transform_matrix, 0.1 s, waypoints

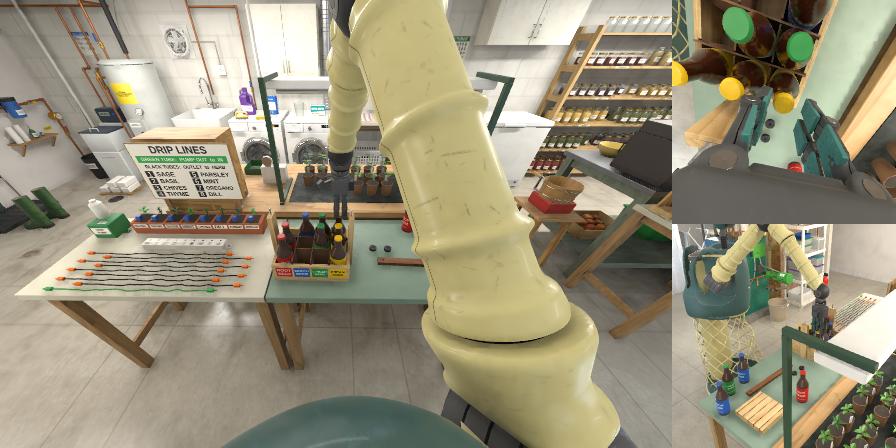R 767 -370 1013, 0 -2 -100, 88 -47 0, 41. Base. Camera 128 -38 1514, 70 -34 -62, -44 -90 0
matrix: 0.466 0.885 -0.004 0.767 0.885 -0.466 -0.017 -0.370 -0.017 0.004 -1.000 1.013; gripper: 0.041
base: 0.000 0.000 0.000

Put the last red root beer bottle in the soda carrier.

matrix: 0.472 0.882 -0.002 0.764 0.882 -0.472 -0.003 -0.401 -0.004 -0.001 -1.000 1.045
base: 0.000 0.000 -0.001
